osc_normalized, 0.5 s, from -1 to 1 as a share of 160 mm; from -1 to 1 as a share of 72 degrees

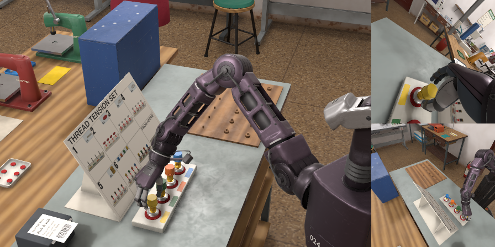R 326 -470 84, 0 0 -100, 97 25 0, 46, tips 12 10 104, 20 69 106, 6 69 105, -8 34 55, -18 33 50. Base. Camera 860 538 1127, -45 -69 -57, -83 56 -2

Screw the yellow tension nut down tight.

[-0.002, 0.005, -0.004, 0.003, -0.002, 0.828, -0.14, 0.000, 0.000, 0.000, 0.000, 0.000, 0.000, 0.000, 0.000, 0.000, 0.000, 0.000, 0.000, 0.000, 0.000, 0.000, 0.000, 0.000, 0.000]
